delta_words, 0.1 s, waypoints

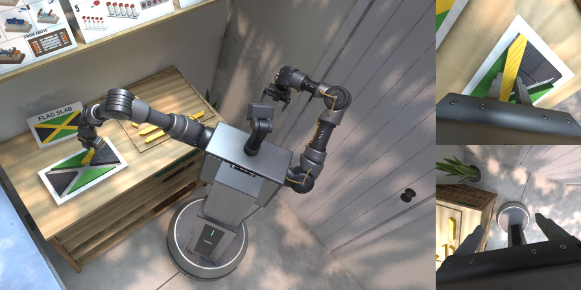R 517 1300 1095, 0 100 0, 93 0 -36, 110. L -357 1496 845, 0 100 0, 92 0 -40, 25. Base. Camera 1574, 15 84 53, 98 -17 0

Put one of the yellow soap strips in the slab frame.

R left 1 up 1 L right 1 down 5 ccw 1 close 5 B500500500
